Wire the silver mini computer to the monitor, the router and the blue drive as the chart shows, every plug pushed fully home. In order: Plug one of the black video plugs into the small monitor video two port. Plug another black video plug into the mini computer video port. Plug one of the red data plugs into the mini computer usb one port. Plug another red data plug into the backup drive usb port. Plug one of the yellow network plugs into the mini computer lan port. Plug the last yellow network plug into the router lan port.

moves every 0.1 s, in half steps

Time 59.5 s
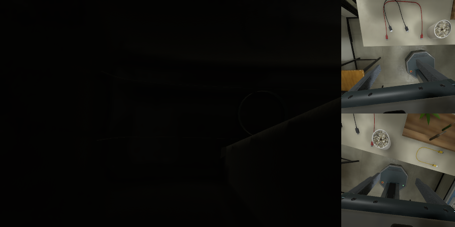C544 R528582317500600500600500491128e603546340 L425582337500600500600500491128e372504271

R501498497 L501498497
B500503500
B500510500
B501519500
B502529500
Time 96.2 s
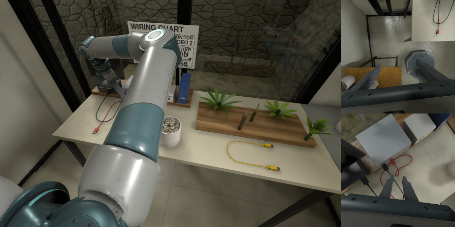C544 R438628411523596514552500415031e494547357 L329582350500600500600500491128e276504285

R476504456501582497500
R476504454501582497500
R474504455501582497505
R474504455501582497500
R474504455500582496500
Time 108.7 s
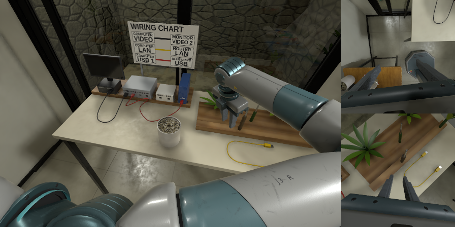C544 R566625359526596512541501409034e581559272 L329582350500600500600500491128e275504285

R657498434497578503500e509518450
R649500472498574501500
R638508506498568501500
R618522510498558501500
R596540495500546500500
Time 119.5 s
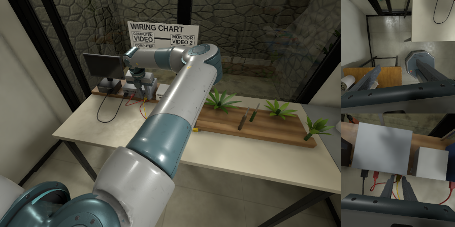C544 R467639422506597526598500479024e524554348 L329582350500600500600500491128e275504285

hold
R501496497
R501480493
R503462486e504476494
R514442472500504500500e517462484
R530434459498510501500e532456473
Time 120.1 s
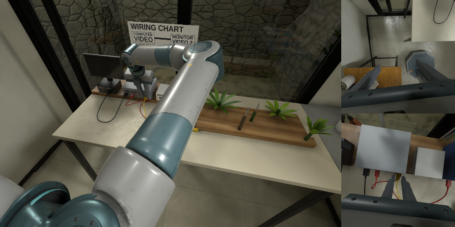C544 R467635421506596526598500478023e525551347 L329582351500600500600500491128e275504285

R555444441496528502500
R576460430496548502504
R595480422494564502500
R603494421494574502500
R605502420493578503500
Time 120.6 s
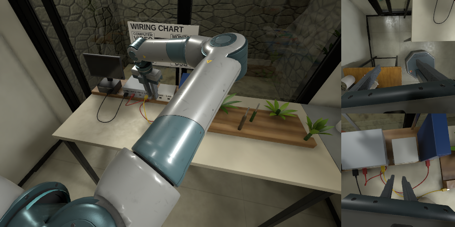C544 R481627408512597521586501449027e536545338 L329582350500600500600500491128e275504285

R602506419493580505500e560496452
R600508418493580505500e562496447
R600506420495580504503
R600506420495580504500
R601508421496580506496
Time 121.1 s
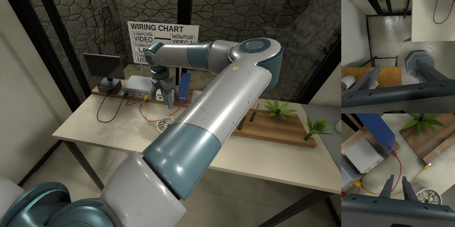C544 R502629392517598509546501411030e550544327 L329582350500600500600500491128e275504285

R599508422496580506500
R596510426498578505500
R589514429498572505500e555514435
R579522435498562505500
R563532449499546503500
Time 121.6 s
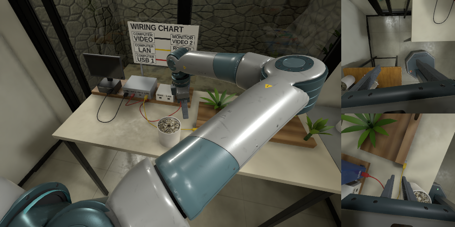C544 R520631378514599500495500400026e563547312 L329582350500600500600500491128e275504285

R547540462499530503500
R532542478
R519538488500506500500
R508526492
R503514497
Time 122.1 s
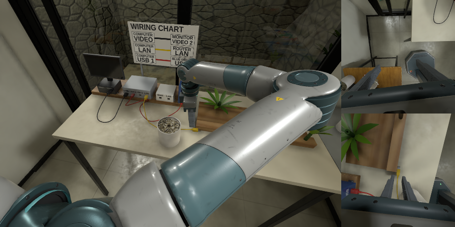C544 R527639373513599497482500402026e567552308 L329582350500600500600500491128e275504285

hold
hold
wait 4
R497498499
hold
hold
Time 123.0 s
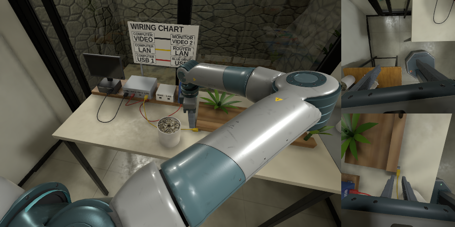C544 R527640373513599497482500402026e567552308 L329582350500600500600500491128e275504285

hold
hold
R501514497500496500500
R504530498500494500500
R506544498500492500500
R506546498500492500500
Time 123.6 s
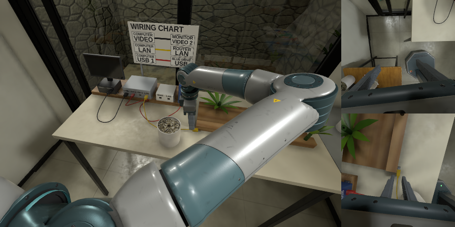C544 R527644373514599498485500401026e567554308 L329582350500600500600500491128e275504285

R506538498
R503528497
R503516497
hold
hold
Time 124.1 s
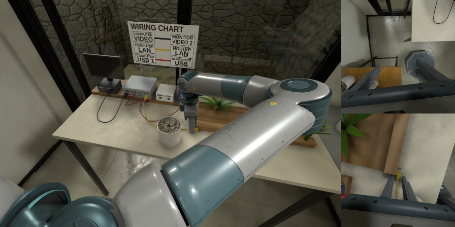C544 R528650373514599498487500401026e567557309 L329582350500600500600500491128e275504285

R500498500500500500474
hold
R500498500
hold
hold
hold
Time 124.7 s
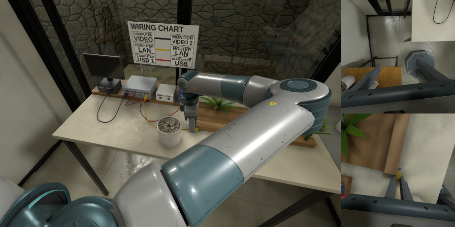C544 R528650373514599498487499401013e567557309 L329582350500600500600500491128e275504285

R493478499e495486504
R487458499502498499500e494476502
R478432501502486499500e494466501
R473418503500470500500e492464501
R462416514500448500500e486460508
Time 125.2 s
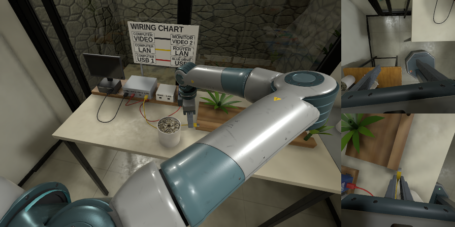C544 R525640373514599500497500400013e566553308 L329582350500600500600500491128e275504285

R453424527500432500500
R442444542499422498500
R433460553500416500500
R430472561500416500500
R429480563500414500500
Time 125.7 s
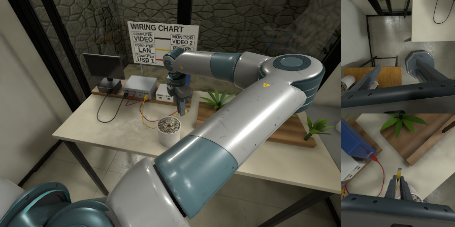C544 R513630383512599507549500413013e561547315 L329582350500600500600500491128e276504285

R427484564500414500500e454492555
R427486564500414500500e453494553
R426492565503414501500e453500553
R429504563503416501500e455512552
R445528559503424501500e462524547
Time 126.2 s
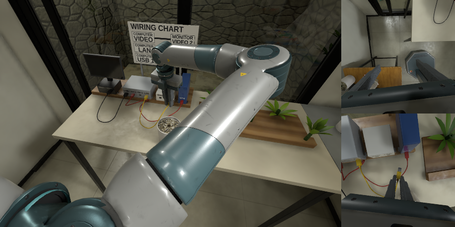C544 R498629396506599512590500456014e552546325 L329582350500600500600500491128e275504285

R461550552500436500500
R482558543500456500500
R495554539
R502536536
R507520532
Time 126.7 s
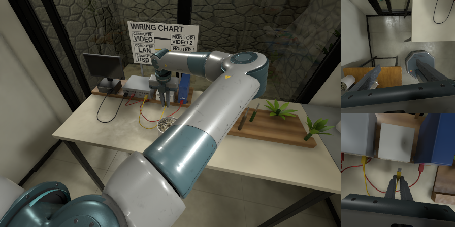C544 R495639405503599513598500479014e547553332 L329582350500600500600500491128e275504285

R505506522
hold
hold
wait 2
R504500505
R507500510
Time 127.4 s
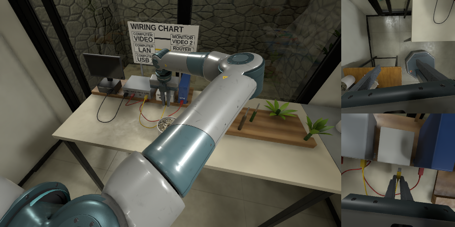C544 R496640408503599513598500479014e545554334 L329582350500600500600500491128e275504285

R506500513
R506498513
R505498511
R505498511
R504498514
